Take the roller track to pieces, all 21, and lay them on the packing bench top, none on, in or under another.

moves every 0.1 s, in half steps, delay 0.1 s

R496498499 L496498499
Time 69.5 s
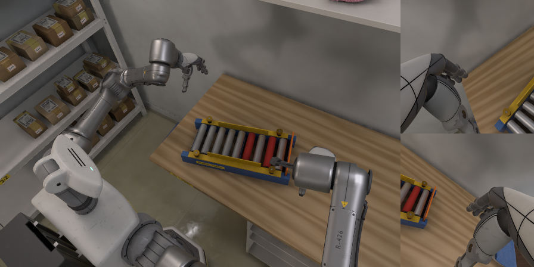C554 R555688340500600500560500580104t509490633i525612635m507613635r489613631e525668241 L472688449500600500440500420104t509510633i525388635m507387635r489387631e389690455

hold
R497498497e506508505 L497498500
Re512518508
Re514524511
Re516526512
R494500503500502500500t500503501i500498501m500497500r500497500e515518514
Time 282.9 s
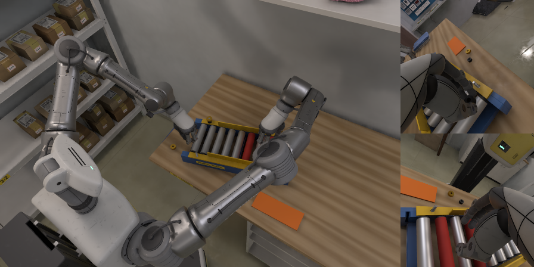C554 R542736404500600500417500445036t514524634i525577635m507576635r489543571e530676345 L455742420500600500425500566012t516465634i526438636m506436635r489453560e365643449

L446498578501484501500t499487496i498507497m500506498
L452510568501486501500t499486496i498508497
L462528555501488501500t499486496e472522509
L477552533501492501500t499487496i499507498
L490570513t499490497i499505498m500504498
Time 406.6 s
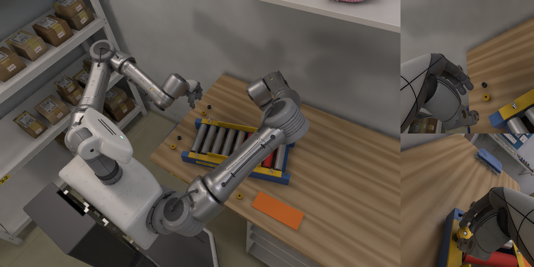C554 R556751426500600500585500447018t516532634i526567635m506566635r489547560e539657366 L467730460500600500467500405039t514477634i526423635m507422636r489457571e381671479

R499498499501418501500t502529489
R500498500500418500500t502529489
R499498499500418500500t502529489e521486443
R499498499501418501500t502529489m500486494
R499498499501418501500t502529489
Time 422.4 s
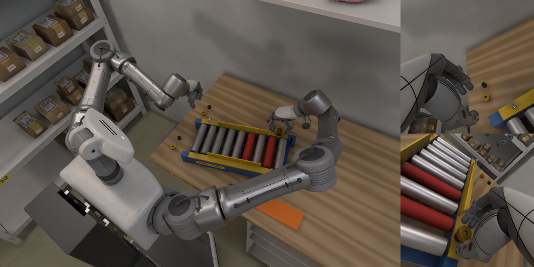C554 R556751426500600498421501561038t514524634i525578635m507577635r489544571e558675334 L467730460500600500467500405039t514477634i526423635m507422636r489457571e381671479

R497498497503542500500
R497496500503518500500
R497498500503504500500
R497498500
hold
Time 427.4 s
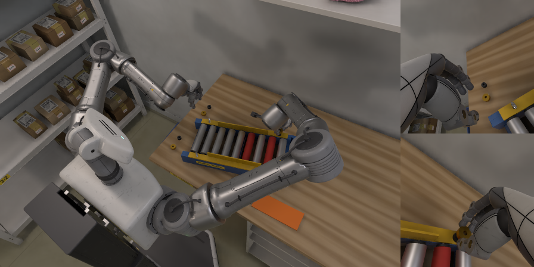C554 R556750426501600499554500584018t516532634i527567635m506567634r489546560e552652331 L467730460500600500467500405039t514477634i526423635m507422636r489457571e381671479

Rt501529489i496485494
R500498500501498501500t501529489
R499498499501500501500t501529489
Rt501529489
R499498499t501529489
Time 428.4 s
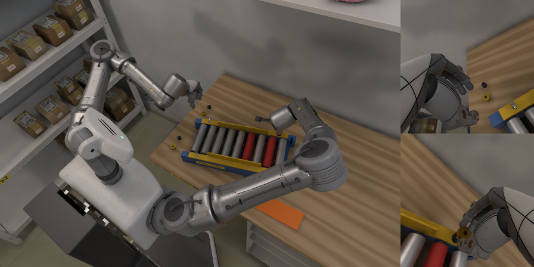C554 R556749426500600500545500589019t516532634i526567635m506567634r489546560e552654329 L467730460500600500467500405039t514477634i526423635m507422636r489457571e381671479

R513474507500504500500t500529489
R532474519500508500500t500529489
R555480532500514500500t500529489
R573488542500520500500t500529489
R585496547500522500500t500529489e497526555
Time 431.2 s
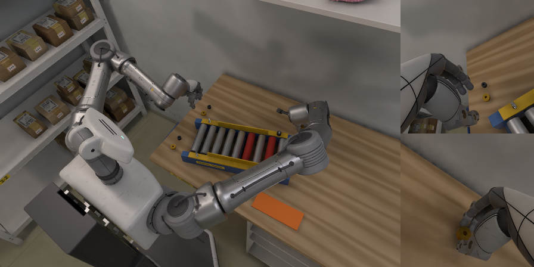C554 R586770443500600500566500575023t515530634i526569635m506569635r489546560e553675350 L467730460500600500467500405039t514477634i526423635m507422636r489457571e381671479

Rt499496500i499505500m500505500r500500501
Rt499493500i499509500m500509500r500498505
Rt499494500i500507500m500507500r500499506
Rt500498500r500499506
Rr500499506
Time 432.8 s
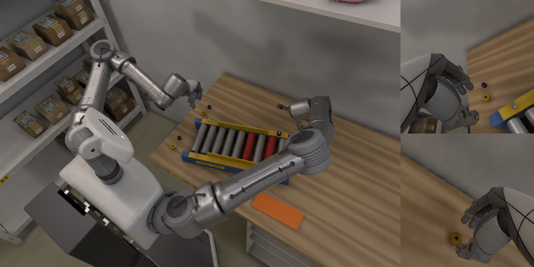C554 R585760443500600500566500575037t514524634i526578636m506577635r489543571e553670348 L467730460499600500467500405039t514477634i526423635m507422636r489457571e381671479

R478422485
R464436477499498501500
R447456469499496501500
R428476463499494501500e492456473
R415488456499492501500
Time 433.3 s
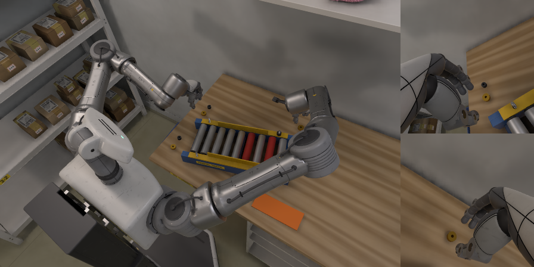C554 R577745437500600500565500576037t514524634i526578636m506577635r489543571e552658340 L467730460499600500467500405039t514477634i526423635m507422636r489457571e381671479

R415494453499492501500
R424498456499492501500
R442508465
R458516477497496500500
R477516489e496500510
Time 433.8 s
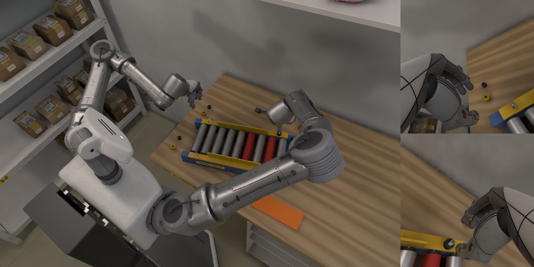C554 R557745427500600500560500580037t514524634i526578636m506577635r489543571e550648332 L467730460500600500467500405039t514477634i526423635m507422636r489457571e381671479

R490512496
R494506497
hold
hold
hold
R497504500t500501500i500498500m500499500
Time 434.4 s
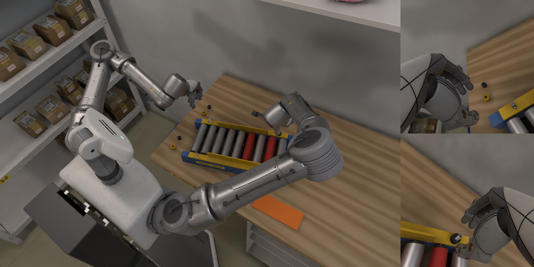C554 R556747426500600500559500580037t514524634i526578636m506577635r489543571e549648333 L467730460500600500467500405039t514477634i526423635m507422636r489457571e381672479

R497508500t500503500
R499516499t501513498i499493499m500494499r500501498
R499522499t500501500i500499500m501500500r500501500
R497524497m500500501r500500501
R496524499m500502501
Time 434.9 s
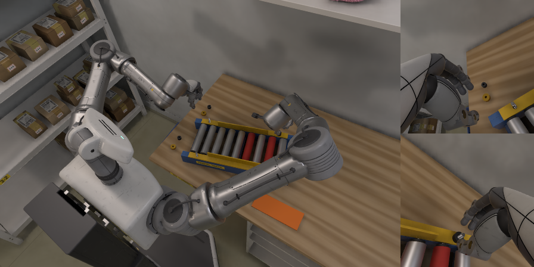C554 R556751426500600499559500580026t516532633i525573635m507574635r489544570e550650335 L467730460500600500467500405039t514477634i526423635m507422636r489457571e381672479

R497518500
R497512500
hold
hold
R499498499
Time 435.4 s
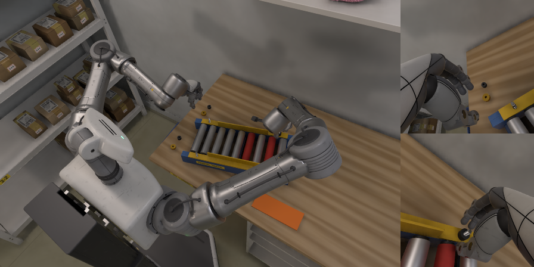C554 R556755427500600499559500580033t515526634i526575635m507576636r489544572e550652337 L467730460500600500467500405039t514477634i526423635m507422636r489457571e381672479

hold
Rt500502500i500498500m500498500
Rt501505500i500495500m500494500
Ri500495500
Rt501504500i500495500m500494500
Rt500503501i500495500m500499500
Rt500503501i500495500
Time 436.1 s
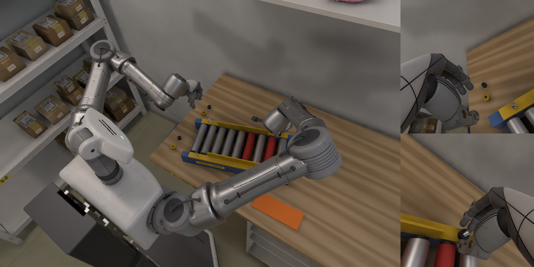C554 R556755427500600500559500580021t515532634i526569636m507569636r489544572e550652337 L467730460500600500467500405039t514477634i526423635m507422636r489457571e381672479

Rt501504500i500494500
Rt501506500i500494500
Rt500502500i500494500
Rt501505499i499498499m500497499r500500499
Rt501511496i498496497m500495498r500500497
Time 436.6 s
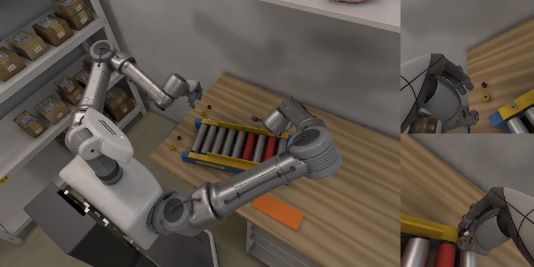C554 R556755427500600500559500580016t516534635i526562637m507570636r489544572e550652337 L467730460500600500467500405039t514477634i526423635m507422636r489457571e381672479

Rt502516494i498494496m500493497
Rt501515495i499492497r500500497
Rt501514496r500500497
Rt501514496r500500497
Rt501514496r500500497
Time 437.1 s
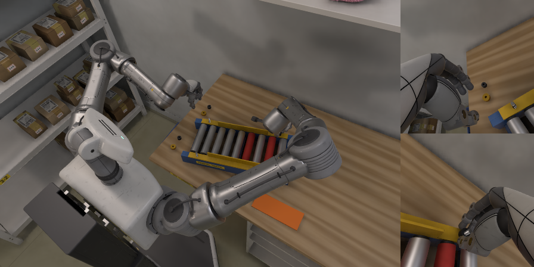C554 R556755426500600499559500580012t516536634i526563635m507565634r489544567e550652337 L467730460500600500467500405039t514477634i526423635m507422636r489457571e381672479

Rt501514496r500501497
Rt501514496r500501497
R499494499t501514496r500501497
R500492500t501514496
R500486500t501514496r500501498
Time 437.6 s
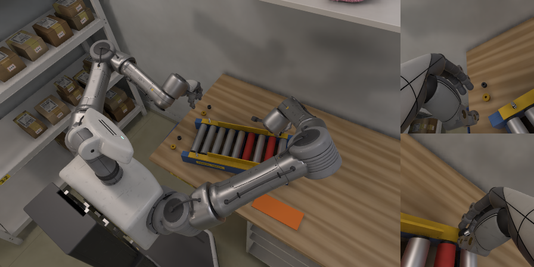C554 R556755426500600499559500580012t516536634i526563635m507565634r489545562e550652336 L467730460500600500467500405039t514477634i526423635m507422636r489457571e381672479

R500482500t501514495
R499480499t501515495r500502499
R499480499t501515495
R499478499t501514496
R497478500t501514496e494490500
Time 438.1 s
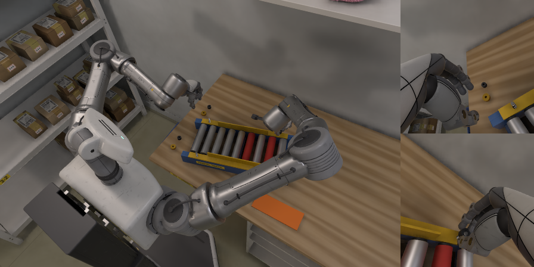C554 R556751426500600500559500580011t516536634i526562635m507565634r489547560e550651335 L467730460500600500467500405039t514477634i526423635m507422636r489457571e381672479

R499476499t501514496
R501474499t501514496
R513468501500502500500t501513496m500496499
R527466503500504500500t500513496
R553474506500506500500t500512496m500495498
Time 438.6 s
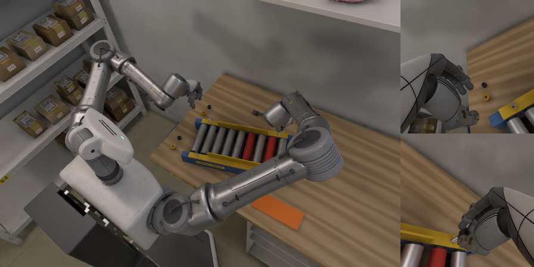C554 R558744427500600499560500580011t516537634i526562635m507566634r489547560e549648332 L467730460500600500467500405039t514477634i526423635m507422636r489457571e381672479

R577486509501510501500t500512496
R591496511501512501500t500513496
R597496514501512499500t500513496
R597498514501512499500t500513496e512534522
R595502513501512499500t500513496
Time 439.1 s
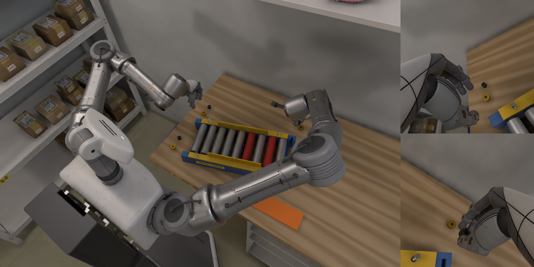C554 R577742429499600499567501575011t516537634i526562635m507566634r489547560e552653332 L467730460500600500467500405039t514477634i526423635m507422636r489457571e381672479

R584514510501510499500t500513496
R567530508501508499500t500513496
R541552506t500513496
R516570504t500512496
R500580500t500512496
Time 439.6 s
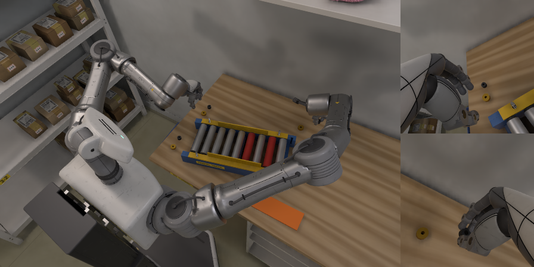C554 R598748432498600499572502569011t516537634i526562635m507566634r489547560e555664337 L467730460500600500467500405039t514477634i526423635m507422636r489457571e381671479

R494576500t500513496
R494562500t500512496
R496544499t500512496
R496528499t500512496
R496516499t500512496
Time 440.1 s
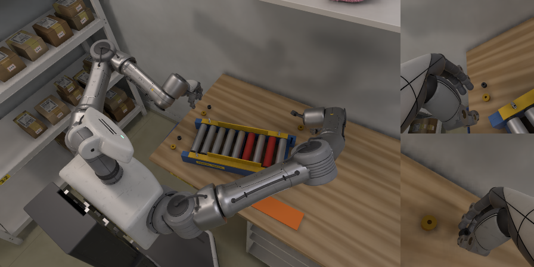C554 R598767432499600500572501569011t516537634i526562635m507566634r489547560e556675342 L467730460500600500467500405039t514477634i526423635m507422636r489457571e381671479

R497508497t500512496
R497504497t500512496
Rt500512496
Rt500512496
Rt500512496
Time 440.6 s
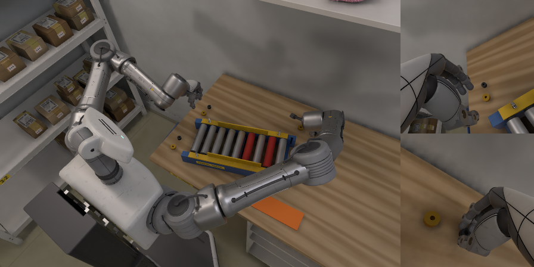C554 R598769432499600500572501569011t516537634i526562635m507566634r489547560e556676342 L467730460500600500467500405039t514477634i526423635m507422636r489457571e381671479

Rt500512496
Rt500509497i498495498m500496498
Rt500503499i499498499m500499499
Rt500499500i500501500m500501500
hold
Ri500501500m500501500
Rt500499500m500501500
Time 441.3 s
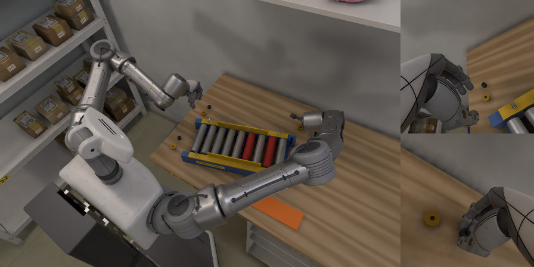C554 R598769432499600500572501569014t516535634i526564635m507567634r489547560e556676342 L467730460500600500467500405039t514477634i526423635m507422636r489457571e381671479

Rt500497500i500503500m500503500
Rt499493500i500508500m500507501r500498503
Rt499491500i500512500m500510501r500497507
Rt498489500i500512500m500512501r500497507
Rm500507500r500499506
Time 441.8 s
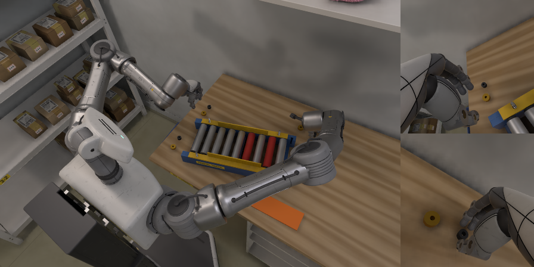C554 R598769432499600500572501569029t515529634i526572635m507575635r489545564e556676342 L467730460500600500467500405039t514477634i526423635m507422636r489457571e381671479

Rr500500504
Rt500499500m500499500r500500503
Ri499501500
hold
hold
R497490500
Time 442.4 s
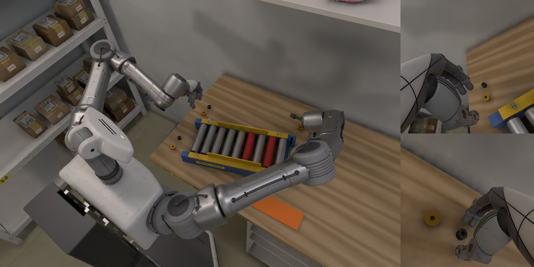C554 R598769432499600500572501569043t514521634i525580635m507580635r489544571e556676342 L467730460500600500467500405039t514477634i526423635m507422636r489457571e381671479

R497482500e495492509
R497468497500502500500
R497454497
R498436493499504499500
R498426487499508499500
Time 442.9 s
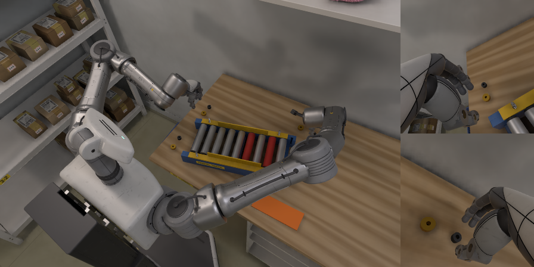C554 R598762432499600500573501568043t514521634i525580635m507580635r489544571e555671342 L467730460500600500467500405039t514477634i526423635m507422636r489457571e381672479

R499418480500512500500
R499420475500518500500
R496434466500524500500
R492452456500530500500
R491468451499534501500e495472479
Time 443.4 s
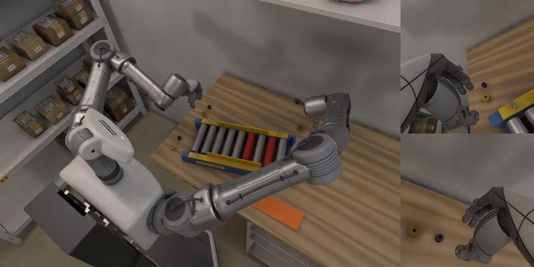C554 R598743424500600501585500553043t514521634i525581635m507580635r489544571e552655334 L467730460499600500467500405039t514477634i526423635m507422636r489457571e381672479

R491476448497536500500
R490480447497538500500e498486482
R487480447497538500500e501492479
R488478445497538500500
R488478445499538499500
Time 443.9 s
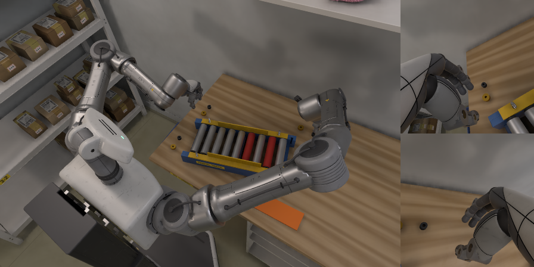C554 R596737410500600501598500522043t514521634i525581635m507580635r489544571e551650326 L467730460499600500467500405039t514477634i526423635m507422636r489457571e381671479

R487480444497538500500
R487480447499538501500
R487480447499538501500e498496484
R489480448497536500500e502504483
R489480451497536500500
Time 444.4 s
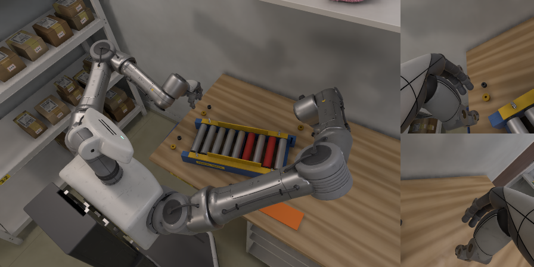C554 R593733397500600501600500491043t514521634i525581635m507580635r489544571e550647321 L467730460499600500467500405039t514477634i526423635m507422636r489457571e381672479

R490480455499534501500
R491484466499524501500
R492490479497516500500
R495494490
R497498497
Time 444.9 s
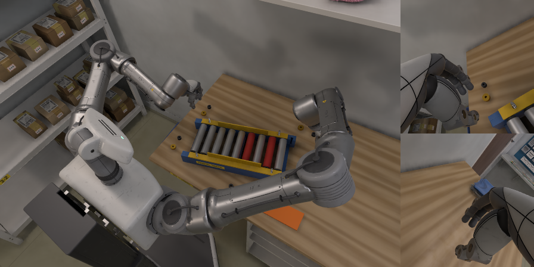C554 R591729389500600500595500469043t514521634i525581635m507580635r489544571e550646317 L467730460500600500467500405039t514477634i526423635m507422636r489457571e381672479

hold
R497498497500500500500
L498498496t500499500i500502500m500502500
L504498487i499500500m500501500
L513500471t500496500i499502500m500503499r500500499
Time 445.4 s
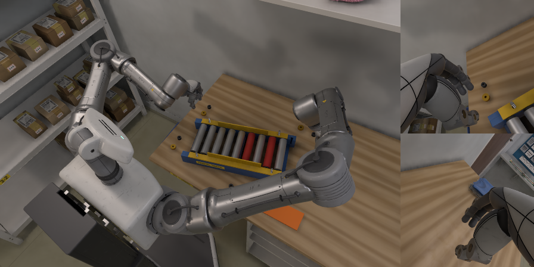C554 R591729389500600500595500469043t514521634i525581635m507580635r489544571e550646317 L468730459500600500467500405037t514477634i526424635m507423636r489457571e382672479

L527504448t500499500i500501500m500502500r500499500
L539508430m500501500r500500501
L547508415t500495499i500503499m500503499r500500499e598484474
L552508409t500500501i500501500m499500500r500501500e605466462
L552508406t500499500m500501500e605470456
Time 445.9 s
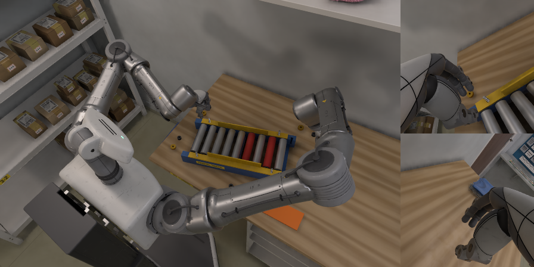C554 R591729389500600500595500469043t514521634i525581635m507580635r489544571e550646317 L477732443500600500468500405030t515473633i525426635m507426635r489456571e398671476

L550510409499500499500t500494499i500503500m500503500r500500499e598468449
L548508411t500499500i500499500m500499500r500499500e593472445
L547508412t500502500i500499500
L548508414r500500501e587484437
L548508417t500502500e581472428
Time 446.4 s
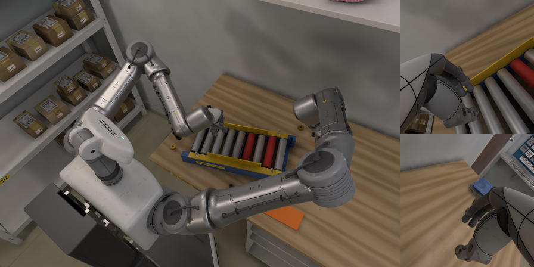C554 R591729388500600500595500469043t514521634i525581635m507580635r489544571e550646317 L491735419500600500468500405031t515473634i526426635m506425635r489456571e424663462

L547508418
L542512424
L531520441
L520528458
L512532473
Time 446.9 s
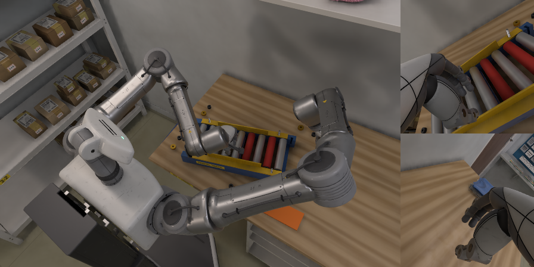C554 R591729388500600500595500469043t514521634i525581635m507580635r489544571e550645317 L502739400499600500468500405032t515474634i526426635m506425635r489457571e442662445

L506530479
L504522484e515514484
L502514489
hold
hold
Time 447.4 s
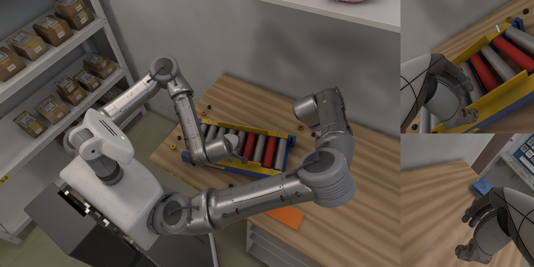C554 R591729388500600500595500469043t514521634i525581635m507580635r489544571e550646317 L504746396500600500468500405032t515474634i526426635m506425635r489457571e448666440

hold
R497498500
hold
hold
L496500502
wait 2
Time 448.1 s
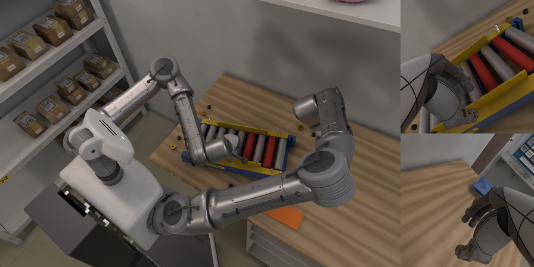C554 R591729389500600500595500469043t514521634i525581635m507580635r489544571e550646317 L504746396500600500468500405032t515474634i526426635m506425635r489457571e448667440

hold
L499502499
L499506499
L496514499
L494520500500498500500
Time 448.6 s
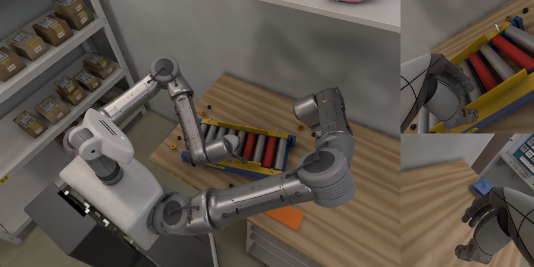C554 R591729389500600500595500469043t514521634i525581635m507580635r489544571e550646317 L504747396500600500468500405032t515474634i526426635m506425635r489457571e448667440

L496524502
L496522502
L497516500
L497510500
hold
